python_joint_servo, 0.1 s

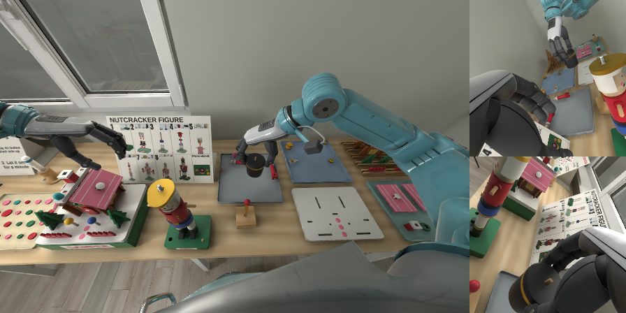R joints 57 56 -45 131 78 -77 11, 371 -160 284, -3 0 -100, 57 82 -2, 47, tips 14 16 124, 24 79 126, 7 79 125. L joints 71 54 -55 88 124 -81 -44, 442 211 332, -21 -29 -93, -18 95 -26, 50, tips 15 -15 124, 24 -79 125, 6 -79 125. Torso joints 419. Base. Head -16 48. Camera 111 -22 624, 64 -18 -74, -28 -96 0
right.servo_j([0.993, 0.976, -0.789, 2.293, 1.368, -1.346, 0.192])
right.gripper.move(0.047)
right.move_thumb(0.014, 0.016, 0.124)
right.move_index(0.024, 0.079, 0.126)
right.move_middle(0.007, 0.079, 0.125)
left.servo_j([1.241, 0.944, -0.955, 1.538, 2.169, -1.418, -0.773])
left.gripper.move(0.050)
left.move_thumb(0.015, -0.015, 0.124)
left.move_index(0.024, -0.079, 0.125)
left.move_middle(0.006, -0.079, 0.125)
torso.move(0.419)
base.move(0.000, 0.000, 0.000)
head.move(-0.279, 0.839)

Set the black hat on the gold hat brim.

right.servo_j([1.104, 0.809, -0.821, 2.255, 1.425, -1.430, 0.165])
right.gripper.move(0.032)
right.move_thumb(0.015, 0.036, 0.120)
right.move_index(0.023, 0.069, 0.124)
right.move_middle(0.007, 0.068, 0.123)
left.servo_j([1.241, 0.945, -0.955, 1.539, 2.170, -1.417, -0.773])
left.gripper.move(0.049)
left.move_thumb(0.015, -0.014, 0.124)
